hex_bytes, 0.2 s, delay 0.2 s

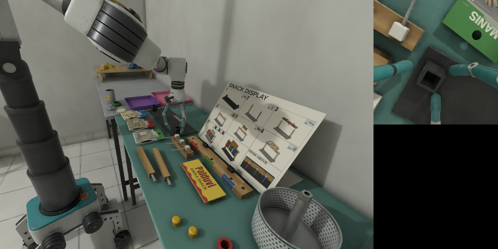R -32 405 762, 0 100 -1, -50 1 87, 55, tips 0 -45 199, 25 14 200, -25 14 200. Base. Camera 441, 2 45 89, 100 -4 0

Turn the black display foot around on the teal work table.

7FA7FC8047FC7F07FFAE9800800800800800800800800800800800800
